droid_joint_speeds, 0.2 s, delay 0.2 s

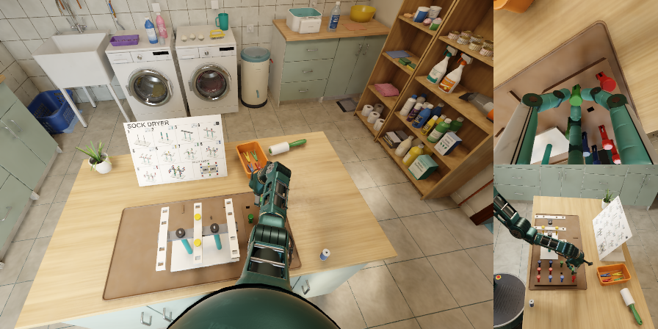R joints 7 36 50 34 -63 120, 616 -11 940, 0 0 -100, -72 -69 0, 21, tips 0 -19 152, 16 9 153, -17 10 153. Torso joints 843. Base. Head 5 49. Camera 108 6 1735, 66 5 -75, 8 -100 0

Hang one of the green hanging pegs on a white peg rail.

[-0.03, -0.08, 0.60, -0.13, -0.42, 0.33, 0.99, 0.000, 0.053, -0.029, -0.074, -0.042, -0.043, 0.070, -0.038, -0.042, 0.000, 0.000, 0.000, 0.00, 0.00, 0.00]
